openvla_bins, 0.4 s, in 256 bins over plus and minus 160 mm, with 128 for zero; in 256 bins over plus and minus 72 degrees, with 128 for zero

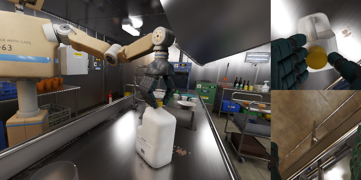R -661 83 141, -7 98 18, 92 -1 40, 156, tips 0 -96 181, 43 93 184, 14 93 184, -14 93 184, -43 93 184. L 98 46 582, -6 98 18, 95 0 31, 41, tips 0 38 180, 43 -29 183, 14 -29 183, -14 -29 183, -43 -29 183. Camera 419, 6 -98 -18

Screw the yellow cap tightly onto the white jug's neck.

128 128 128 128 128 128 255 128 128 128 128 128 128 128 128 128 128 128 128 128 128 128 128 128 128 128 128 127 118 128 143 128 128 114 128 128 114 128 128 113 128 128 114 128
